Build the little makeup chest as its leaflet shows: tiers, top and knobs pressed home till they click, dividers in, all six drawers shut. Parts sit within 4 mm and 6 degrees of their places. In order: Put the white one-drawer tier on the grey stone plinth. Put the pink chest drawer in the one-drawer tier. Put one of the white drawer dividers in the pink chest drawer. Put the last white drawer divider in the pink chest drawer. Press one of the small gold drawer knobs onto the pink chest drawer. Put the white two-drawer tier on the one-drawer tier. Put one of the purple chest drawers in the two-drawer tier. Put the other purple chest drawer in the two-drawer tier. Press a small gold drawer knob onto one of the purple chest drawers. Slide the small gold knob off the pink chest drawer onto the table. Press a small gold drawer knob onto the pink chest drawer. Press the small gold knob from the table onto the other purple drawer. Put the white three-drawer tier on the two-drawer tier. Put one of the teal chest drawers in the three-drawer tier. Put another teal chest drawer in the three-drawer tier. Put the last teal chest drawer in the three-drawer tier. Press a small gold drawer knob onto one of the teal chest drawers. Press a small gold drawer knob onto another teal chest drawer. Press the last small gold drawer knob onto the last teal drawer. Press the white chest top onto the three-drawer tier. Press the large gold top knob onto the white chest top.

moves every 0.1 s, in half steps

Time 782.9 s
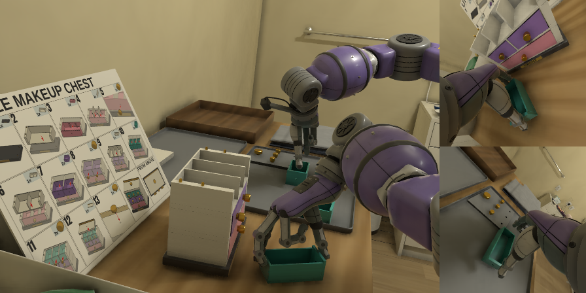C519 R561591513517598494526501596096t515488623i524606624m506606626r490541566e615524515 L540599410505597477598500521096t515512623i524398625m506400625r490459566e574554352

Lt500480504i499509502m500504501r500500497
Lt500473504i499511502m500508501
Li499512502m500510501r500500497
Lm500511500r500500497
hold
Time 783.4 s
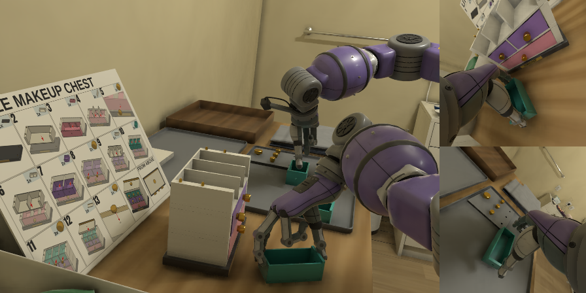C519 R561591513517598494526501596096t515488623i524606624m506606626r490541566e615524515 L540599410505597477598500521093t515507624i524399625m506399625r490459562e574554352

Lr500500497
hold
Lr500499497
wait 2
Lr500499498
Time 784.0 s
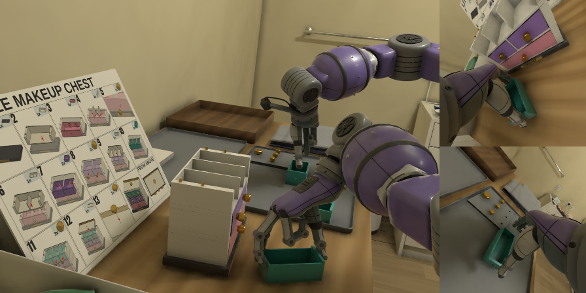C519 R561591513517598494526501596096t515488623i524606624m506606626r490541566e615524515 L540599410505597477598500521093t515507624i524399625m506399625r490458557e574554352

hold
hold
hold
hold
hold
hold
hold
hold
hold
Lt502478503r500499500
hold
hold
hold
hold
hold
hold
hold
hold
hold
hold
hold
hold
hold
hold
hold
hold
hold
hold
hold
hold
Lt500478503i500513502
hold
hold
hold
hold
hold
hold
hold
hold
hold
hold
hold
hold
hold
hold
Lt502478503m499511501
hold
hold
hold
hold
hold
hold
hold
hold
hold
hold
hold
hold
hold
hold
hold
hold
hold
hold
Lt500479503
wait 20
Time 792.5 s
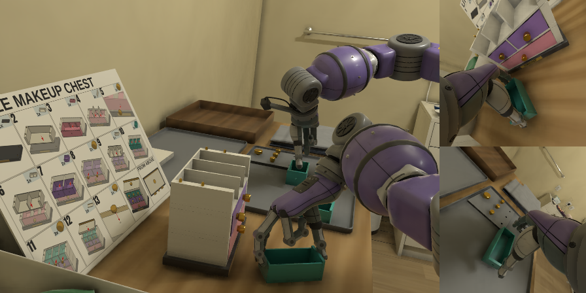C519 R561591513517598494526501596096t515488623i524606624m506606626r490541566e615524515 L540599410505597477598500521093t515508624i524400625m506400625r490457556e574554352

Li499513502
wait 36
Lt500480503i499514503m501510501
hold
hold
hold
hold
hold
L500498500
L498496500
L498492500
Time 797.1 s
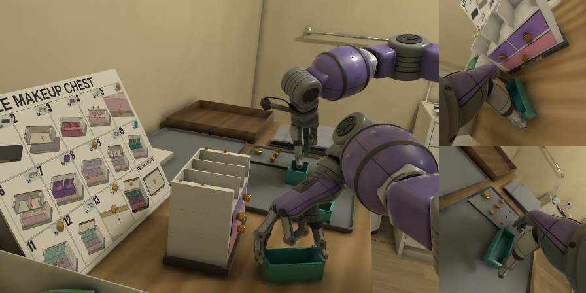C519 R561591513517598494526501596096t515488623i524606624m506606626r490541566e615524515 L540598410505597477598500521093t515508624i524400626m507400626r490457556e574553352

L498488500
L500478500500502500500
L499470498500506500500
L497460497500510500500e493466488
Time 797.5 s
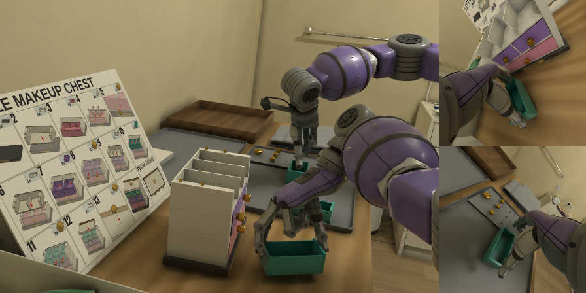C519 R561591513517598494526501596096t515488623i524606624m506606626r490541566e615524515 L539594410505597477598500519093t515508624i524400626m507400626r490457556e573552351

L495452497500512500500e489450485
L497446497500512500500e491444486
L497446497500512500500e493446484
L497446497500514500500m499510500
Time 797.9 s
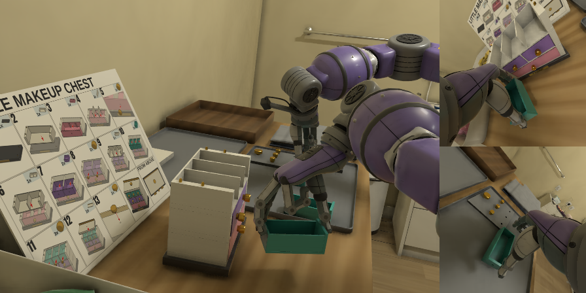C519 R561591513517598494527501596096t515488623i524606624m506606626r490541566e615524515 L538583409502597477599500510093t515508624i524400626m507400626r490457556e571541348

L499448498500514500500
L497446497500514500500
L494448499500512500500
L488450499500512500500e502470492
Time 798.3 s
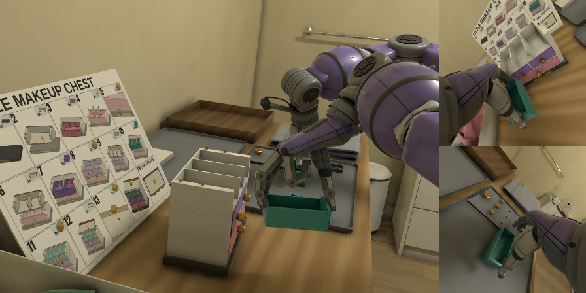C519 R561591513517598494526501596096t515488623i524606624m506606626r490541566e615524516 L538572409500597476600500500093t515508624i524400626m506400626r490457556e572535345

L484454500500514500500
L477458503500514500500
L470462507500514500500
L465462508500512502500
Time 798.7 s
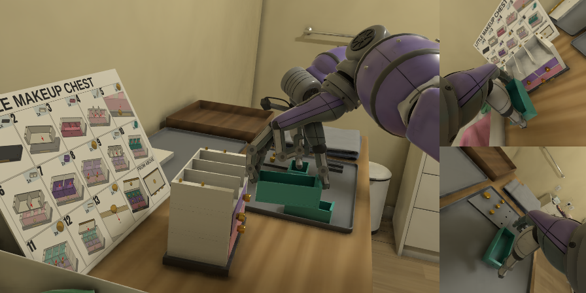C519 R561591513517598494526501596096t515488623i524606624m506606626r490541566e614524515 L534564409498597476600500491093t515508624i524400626m506400626r490457556e572530345

L466470506500512502500
L461478507502510500500
L457486509502508500500
L455494510500506500500
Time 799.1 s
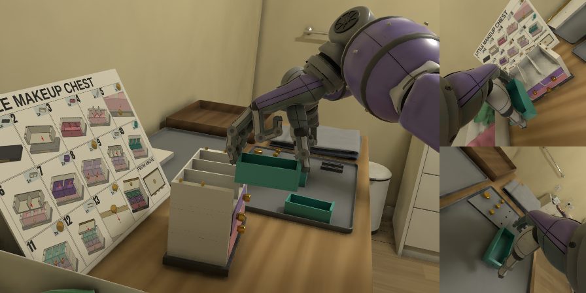C519 R561591513517598494526501596096t515488623i524606624m506606626r490541566e615524515 L524558411495597477598500483093t515508624i524400626m506400626r490457556e571528347

L453500510500506502500
L455504506e495494513
L460504505500502500500
L468502505500502500500
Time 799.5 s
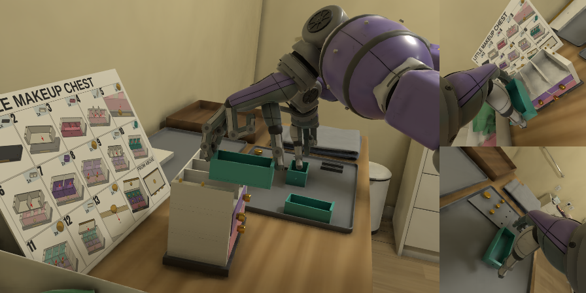C519 R561591513517598494526501596096t515488623i524606624m506606626r490541566e615525516 L515559413495597477598500480093t515508624i524400626m506400626r490457556e570527351

L472502506e497510514
L479506503501502502500
L485506505
L489504502
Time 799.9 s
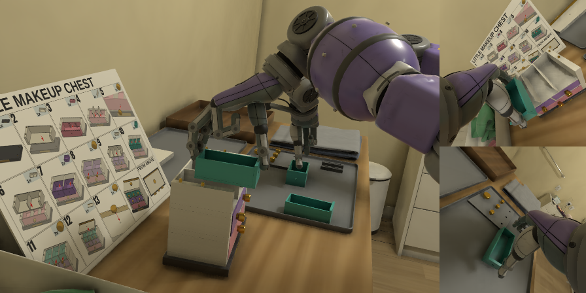C519 R561591513517598494526501596096t515488623i524606624m506606626r490541566e615524516 L510559414494597478598501478093t515508624i524400626m506400626r490457556e569529353

L493504503
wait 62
Lt501479503i500515502m499509500
hold
hold
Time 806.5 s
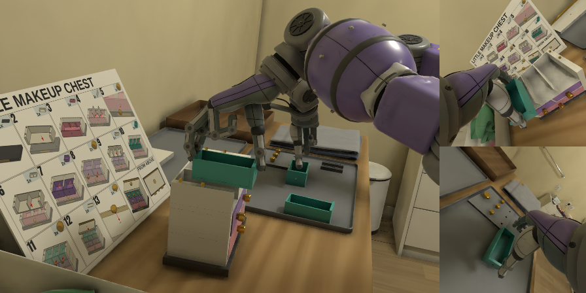C519 R561591513517598494526501596096t515488623i524606624m506606626r490541566e615524516 L509560414494597478598501478093t515509624i524401626m506401626r490457556e569529353

hold
Li500512502
hold
hold
hold
hold
hold
hold
hold
hold
hold
hold
hold
hold
hold
hold
hold
hold
hold
hold
hold
Lt501478503i499513502m500508500
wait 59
L500504502498498500500
L501508502496498499500
L501506502
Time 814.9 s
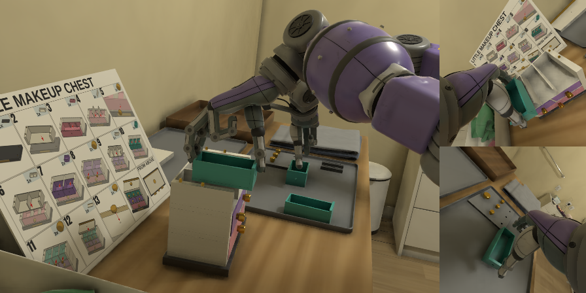C519 R561591513517598494526501596096t515488623i524606624m506606626r490541566e615524516 L509561415494597476598501479093t515508624i524401626m506401626r490457556e569529354

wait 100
Lt501477503
hold
hold
hold
hold
hold
hold
hold
hold
hold
hold
hold
hold
hold
hold
hold
hold
hold
hold
hold
hold
hold
hold
hold
hold
hold
hold
hold
hold
hold
hold
hold
hold
hold
hold
hold
hold
hold
hold
hold
hold
hold
hold
hold
L500500502
L501502502
L501504502
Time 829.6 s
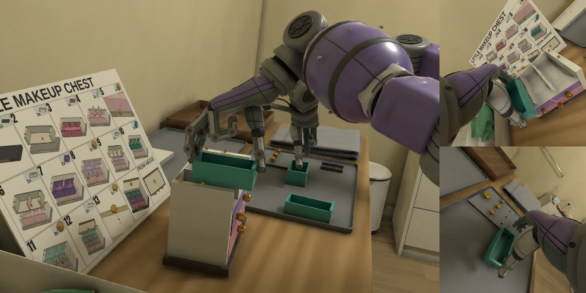C519 R561591513517598494526501596096t515488623i524606624m506606626r490541566e615524516 L509561415494597476598501479093t515508624i524400626m506400626r490457556e569529355

L500504500
hold
L500504500
L500504500
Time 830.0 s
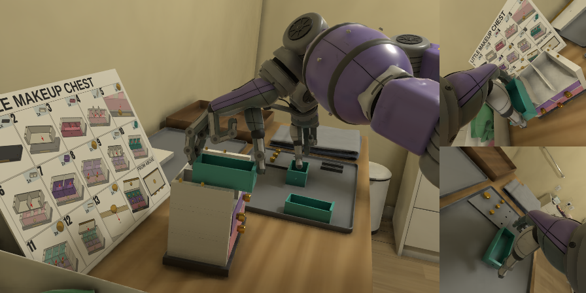C519 R561591513517598494526501596096t515488623i524606624m506606626r490541566e615524516 L509562415494597476598501479093t515508624i524400626m506400626r490457556e569530355

L500504500
hold
hold
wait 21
Li499514502m501508499
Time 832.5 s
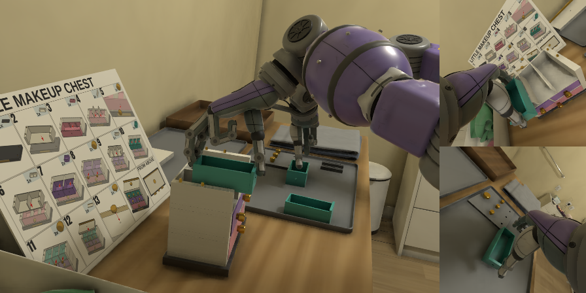C519 R561591513517598494526501596096t515488623i524606624m506606626r490541566e615524516 L509562415494597476598501479093t515508624i524400626m506400626r490457556e569530355

hold
hold
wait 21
Lt502478503m499509500
hold
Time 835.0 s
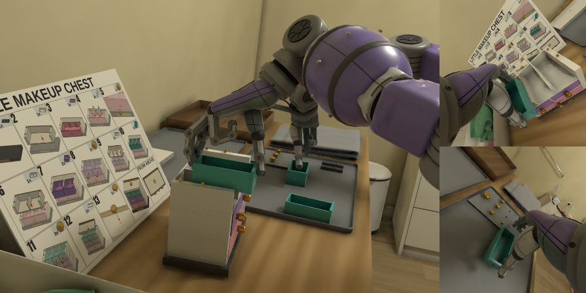C519 R561591513517598494526501596096t515488623i524606624m506606626r490541566e615524516 L509562415494597476598501479093t515508624i524400626m507400625r490457556e569530355

hold
hold
hold
hold
hold
hold
hold
Lt500478503
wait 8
Lt499478503i499513502
hold
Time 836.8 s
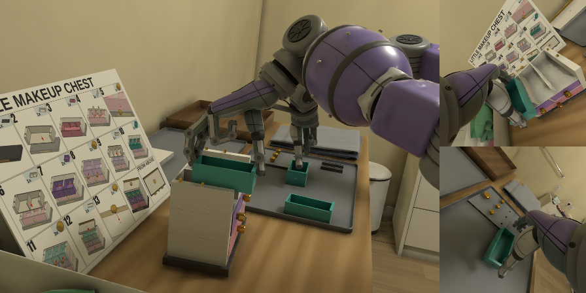C519 R561591513517598494526501596096t515488623i524606624m506606626r490541566e615524516 L509562415494597476598501479093t515508624i524400626m506400625r490457556e569530355

hold
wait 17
Lt501479503m500509501
hold
hold
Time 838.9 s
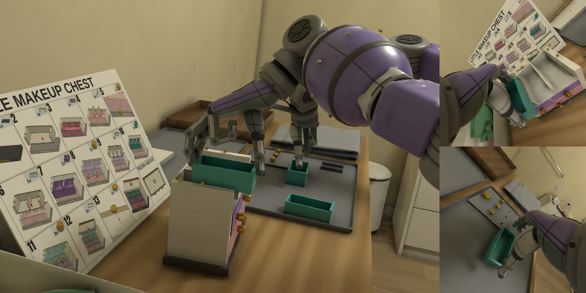C519 R561591513517598494526501596096t515488623i524606624m506606626r490541566e615524516 L509562415494597476598501479093t515508624i524400626m506400625r490457556e569530355

hold
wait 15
Lt502479503
hold
hold
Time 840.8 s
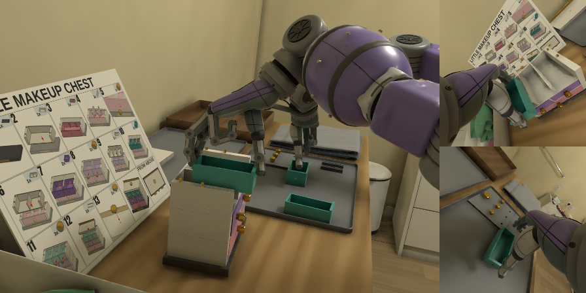C519 R561591513517598494526501596096t515488623i524606624m506606626r490541566e615524516 L509562415494597476598501479093t516508624i524400626m506400625r490457556e569530355

hold
hold
hold
hold
hold
hold
hold
hold
hold
hold
Lt500479503i500513502
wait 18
Lt499479503
hold
hold
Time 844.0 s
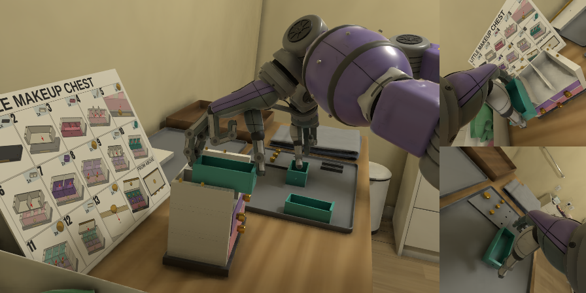C519 R561591513517598494526501596096t515488623i524606624m506606626r490541566e615524516 L509562415494597476598501479093t514508624i524401626m506400625r490457556e569530355

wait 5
L500502500
L500502502t502479503i499513502
L500502502
L500502500
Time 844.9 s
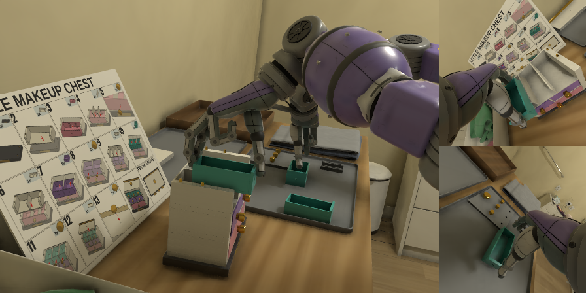C519 R561591513517598494526501596096t515488623i524606624m506606626r490541566e615524516 L509563415494597476598501479093t515508624i524401626m506400625r490457556e569530355

L500504500
L500506500
hold
hold
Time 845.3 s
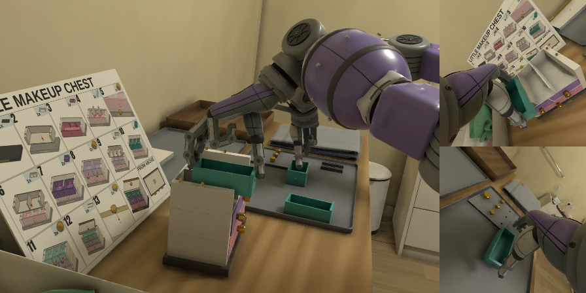C519 R561591513517598494526501596096t515488623i524606624m506606626r490541566e615524516 L509564415494597476598501479093t515508624i524401626m506400625r490457556e569531355

hold
hold
hold
hold
hold
hold
hold
hold
hold
hold
hold
hold
hold
hold
hold
hold
hold
hold
hold
hold
hold
hold
hold
hold
Lt500480503
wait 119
L500504500
L502508500
L502512500
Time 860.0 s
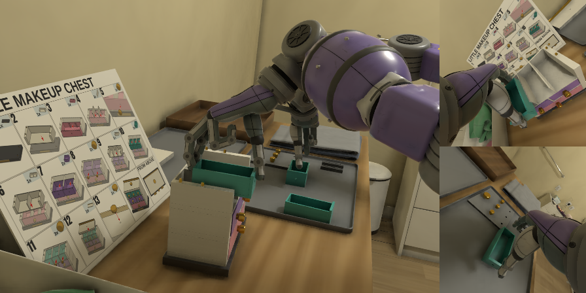C519 R561591513517598494526501596096t515488623i524606624m506606626r490541566e615524516 L509564415494597476598501479093t515508624i524401626m506400625r490457556e569531355

L502512500
L500512500
L500512500
L500510502
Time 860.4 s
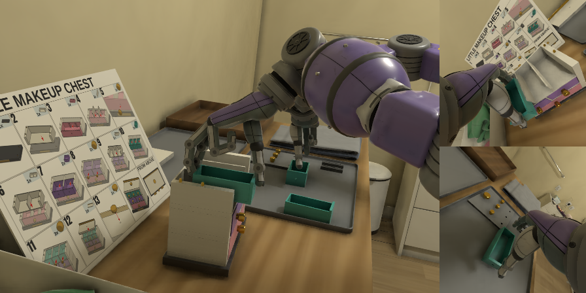C519 R561591513517598494526501596096t515488623i524606624m506606626r490541566e615524516 L509567415494597476598501479093t515508624i524401626m506400625r490457556e569532354

L500510502
L500510500
L500512500
L500510500
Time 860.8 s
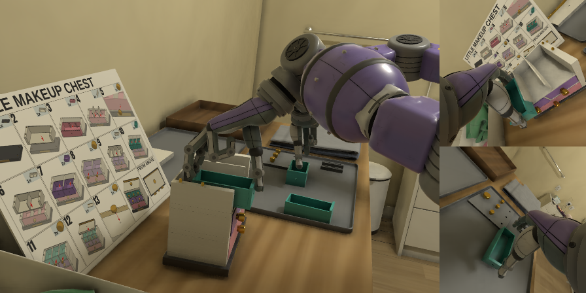C519 R561591513517598494526501596096t515488623i524606624m506606626r490541566e615524516 L509569415494597476598501479093t515508624i524401626m506400625r490457556e569533354

L500510500
hold
hold
L500500500
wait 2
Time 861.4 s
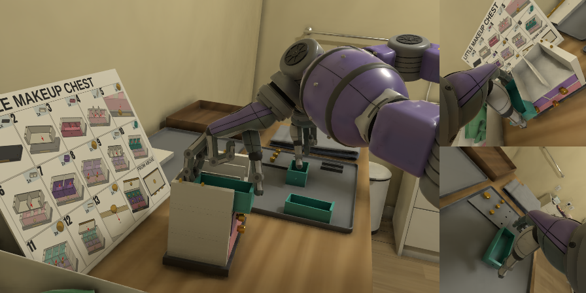C519 R561591513517598494526501596096t515488623i524606624m506606626r490541566e615524516 L509571415494597476598501479093t515508624i524401626m506400625r490457556e569534354

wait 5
L500502500
hold
L500504500
hold
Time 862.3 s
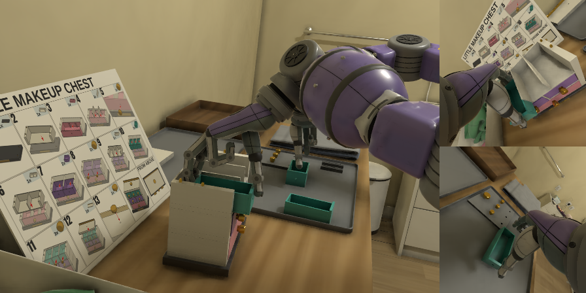C519 R561591513517598494526501596096t515488623i524606624m506606626r490541566e615524516 L509571415494597476598501479093t515508624i524401626m506400625r490457556e569534354

L500502498
hold
hold
L500502500
hold
hold
hold
hold
hold
hold
hold
hold
hold
hold
Lt502480503m499510501
hold
hold
hold
hold
hold
hold
hold
hold
hold
hold
hold
hold
hold
hold
hold
hold
hold
hold
hold
hold
hold
hold
hold
hold
hold
Lt500480503m500509500
hold
hold
hold
hold
hold
hold
hold
hold
hold
hold
hold
hold
hold
hold
hold
hold
hold
hold
hold
hold
hold
hold
hold
hold
hold
hold
hold
hold
hold
hold
hold
hold
hold
hold
hold
hold
Lt502480503i499514502
hold
hold
hold
hold
hold
hold
hold
hold
hold
hold
hold
hold
hold
hold
hold
hold
hold
hold
hold
hold
Lt500480503
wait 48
Lt501487503i500509502m500506501
Lt500497501i500502501m500501500
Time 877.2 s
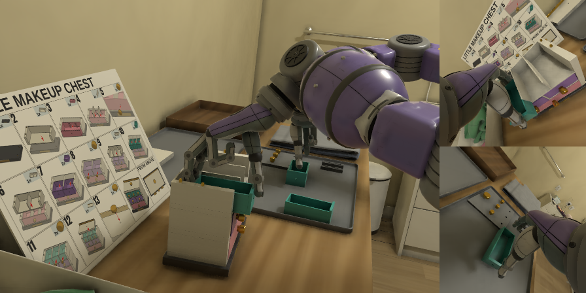C519 R561591513517598494526501596096t515488623i524606624m506606626r490541566e615524516 L509571415494597476598501479094t515509624i524400626m506400626r490457556e569535354

Lt500501500i500499500m500499500
Li500499500m500499500
Lt500501500i500499500m500498500
Lt500501500i500498500m500498500
Lt501502499i500497499m500495500r500501502
Lt501501500i500497499r500502506
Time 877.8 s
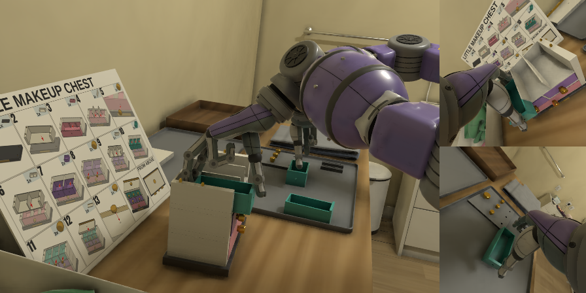C519 R561591513517598494526501596096t515488623i524606624m506606626r490541566e615524516 L509572415494597476598501479096t515512623i524396625m506396625r490457556e569535354

Lr500503507
Lt500499500i500497499r500502506
Li500499500r500501504
hold
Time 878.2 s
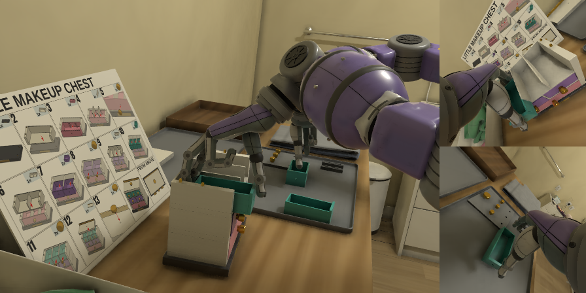C519 R561591513517598494526501596096t515488623i524606624m506606626r490541566e615524516 L509572415494597476598501479096t515512623i524394624m506394625r490460564e569535354

hold
Lr500500501
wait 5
L502498500501500504500
L504494501502502509500
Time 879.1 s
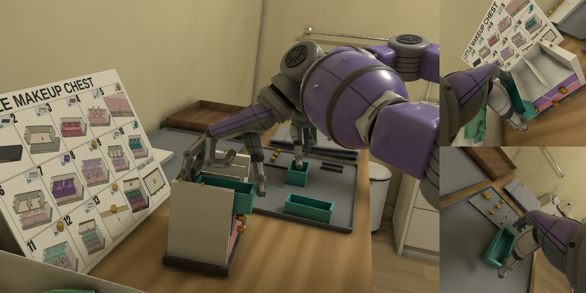C519 R561591513517598494526501596096t515488623i524606624m506606626r490541566e615524516 L509571415493597476598502479096t515512623i524394624m506394625r490460566e569535353

L504490501503504515500
L504488501504506519500
L506490501506506520500
L506490501504506519500
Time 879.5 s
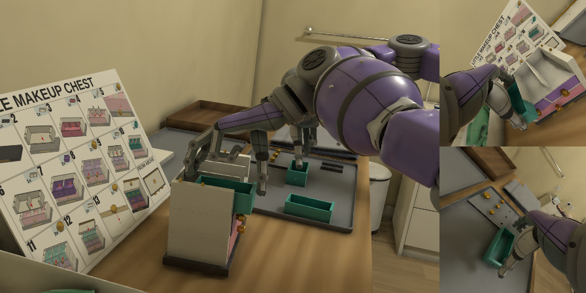C519 R561591513517598494526501596096t515488623i524606624m506606626r490541566e615524516 L510569415480596480596515476096t515512623i524394624m506394625r490460566e570536349

L503492503502504517500e506498483
L499492504503502513500
L491496502502502509500
L487500501
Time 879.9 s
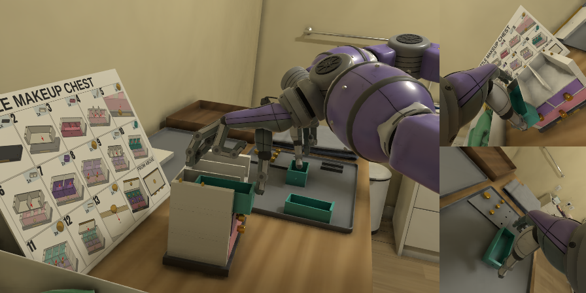C519 R561591513517598494527501596096t515488623i524606624m506606626r490541566e615524515 L509567416470594482593525474096t515512623i524394624m506394625r490460566e571536347

L485500503
L485500505
L487500503
L487500501
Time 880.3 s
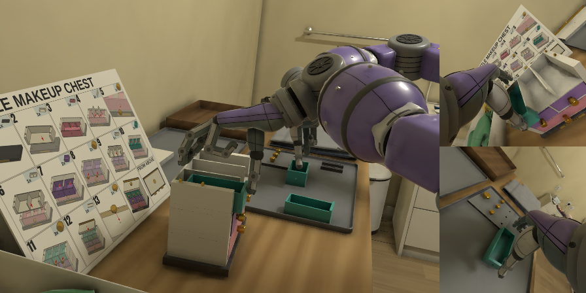C519 R561591513517598494526501596096t515488623i524606624m506606626r490541566e615524515 L506567417470594482593525474096t515512623i524394624m506394625r490460566e571536348

L487498503
L485498503
L487500503
L491500502
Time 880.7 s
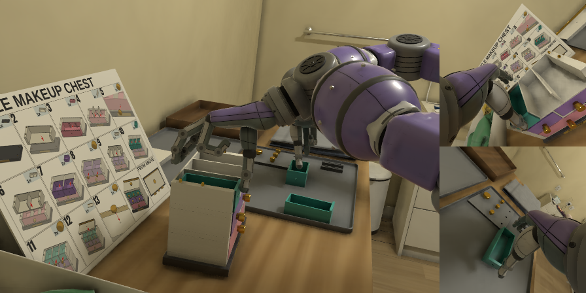C519 R561591513517598494526501596096t515488623i524606624m506606626r490541566e615524515 L503567417470594482593525474096t515512623i524394624m506394625r490460566e570536350

L496500501
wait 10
Lt501498500
Lt501496501
hold
Lt500496501
hold
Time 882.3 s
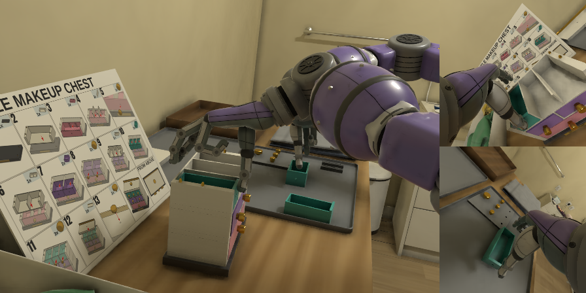C519 R561591513517598494526501596096t515488623i524606624m506606626r490541566e615524515 L503567417469593482593525474096t515511623i524394624m506394625r490460566e570536350

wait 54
Lt501497500
hold
Lt501497501
Lt501498501
hold
hold
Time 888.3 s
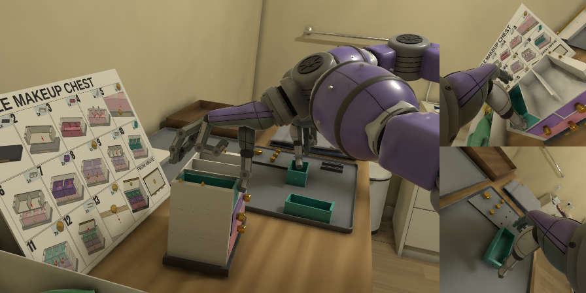C519 R561591513517598494526501596096t515488623i524606624m506606626r490541566e615524515 L503567417469593482593525474096t516511623i524394624m506394625r490460566e570536350

hold
Lt500497501
Lt500497500
hold
Lt500497500
Lt500496501
Lt500497501
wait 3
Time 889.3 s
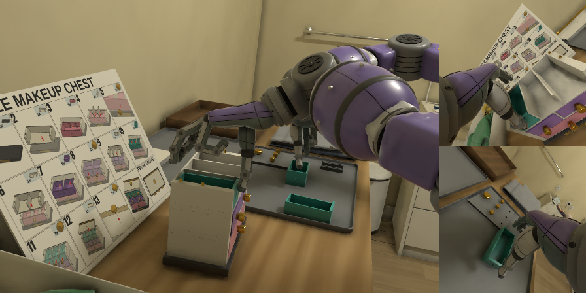C519 R561591513517598494526501596096t515488623i524606624m506606626r490541566e615524515 L503567417469593482593525474096t515511623i524394624m506394625r490460566e570536350

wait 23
Lt501497501
hold
hold
hold
hold
hold
hold
Lt500497500
hold
hold
hold
hold
hold
hold
hold
hold
hold
hold
hold
Lt501498501
hold
hold
hold
hold
hold
hold
Lt500497501
hold
hold
Lt500497500
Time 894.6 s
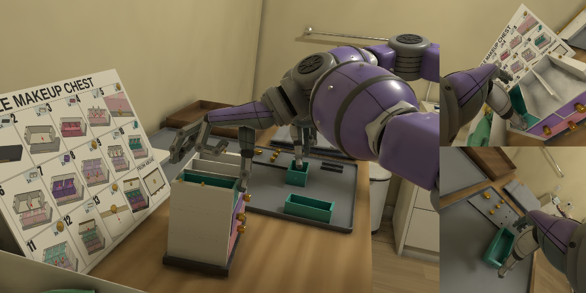C519 R561591513517598494526501596096t515488623i524606624m506606626r490541566e615524515 L503567417469593482593525474096t516511623i524394624m506394625r490460566e570536350

hold
hold
Lt500497501
Lt500497501
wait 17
L500496500
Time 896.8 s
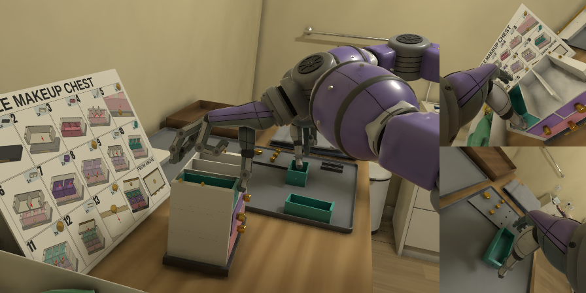C519 R561591513517598494526501596096t515488623i524606624m506606626r490541566e615524515 L503567417469593482593525474096t515510623i524394624m506394625r490460566e570536350

L504492499
L508486500
L514484501
L526482504500500498500t500501500
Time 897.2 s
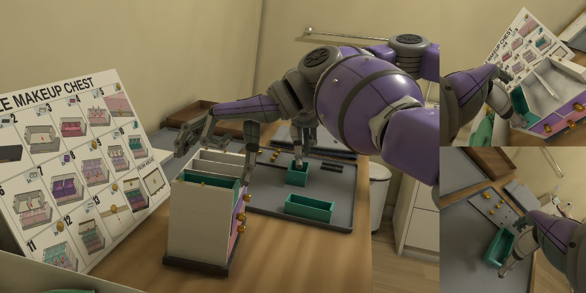C519 R561591513517598494527501596096t515488623i524606624m506606626r490541566e615524515 L505564417469593482593526474096t516508623i524394624m506394625r490460566e570535349

L539484511501502496500t500504500
L553484518499502494500e498486501
L562486525500502492500
L567488532500504490500t500501500
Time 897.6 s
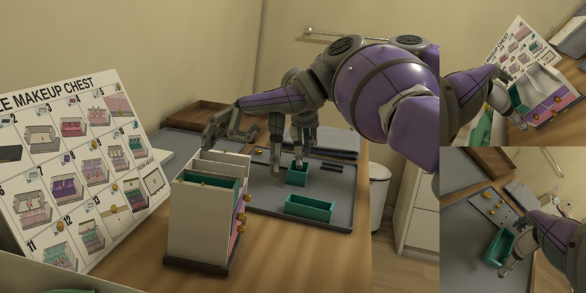C519 R561591513517598494526501596096t515488623i524606624m506606626r490541566e615524516 L517561421473595483594521472096t515512623i524394624m506394625r490460566e570533349

L566490534500504490500
L563500537500504490500
L558508540500504492500
L553522545500502492500e494504536
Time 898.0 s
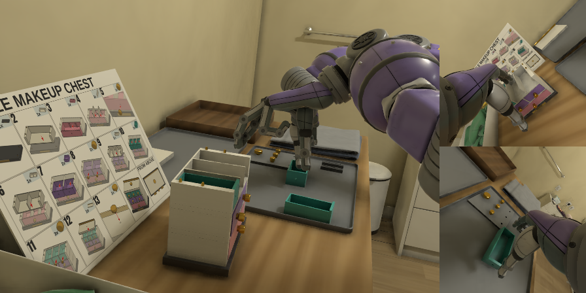C519 R561591513517598494527501596096t515488623i524606624m506606626r490541566e615524516 L531561430479596484594516469096t515513623i524394624m506394625r490460566e569533354

L548530548500502492500
L549536552500504490500
L549540552500504490500
L549538552500504492500
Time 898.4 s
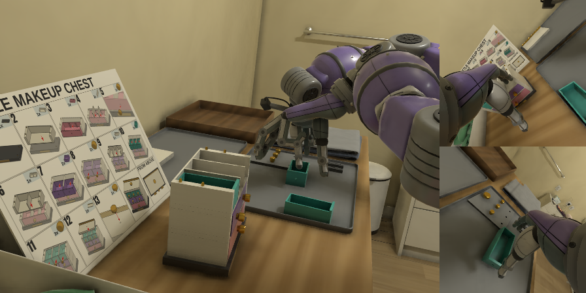C519 R561591513517598494526501596096t515488623i524606624m506606626r490541566e615524515 L540568439484598485594510468096t515513623i524394624m506394625r490460566e568536364

L548538548500504492500e497516547
L545538547
L537536543501502494500
L532536538501502494500
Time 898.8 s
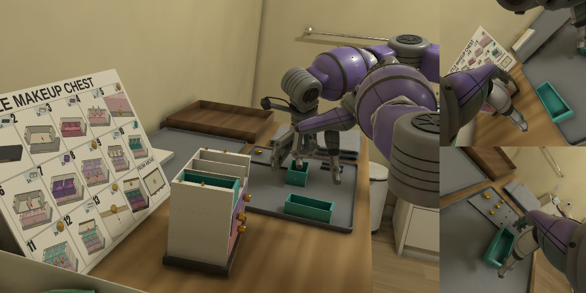C519 R561591513517598494526501596096t515488623i524606624m506606626r490541566e615524516 L551577450489598485594505466096t515513623i524394624m506394625r490460566e568540373

L529538535501502494500
L521536532501502494500
L516538530
L512538527501502496500
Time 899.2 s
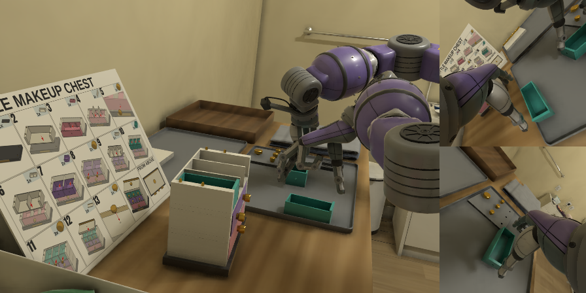C519 R561591513517598494526501596096t515488623i524606624m506606626r490541566e615524516 L555585457492599485593502465096t515513623i524394624m506394625r490460566e569545380

L510536527e507512522
L507528522500502498500
L505520515
L503512507
